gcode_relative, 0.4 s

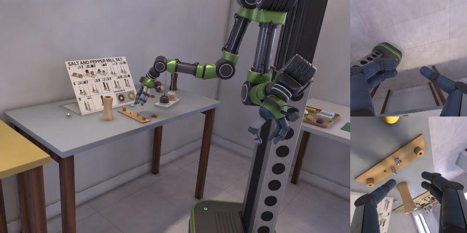R 593 -164 92, 31 48 -82, -45 83 32, 53, tips 0 -35 145, 12 35 147, -12 34 146. L 118 556 231, 0 -1 -100, 87 50 0, 42, tips 0 30 129, 12 -29 131, -12 -29 131. Base. Camera 419 1406 605, -2 -94 -35, -100 -1 9

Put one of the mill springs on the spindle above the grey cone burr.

T1 G91 G1 X1.8 Y-2.4 Z-1.6 A0.2 B0.0 C0.0 S53.0
T2 G91 G1 X2.0 Y-2.8 Z1.2 A0.2 B0.1 C0.0 S41.7
M100 (base) 0.8 -2.0 0.0
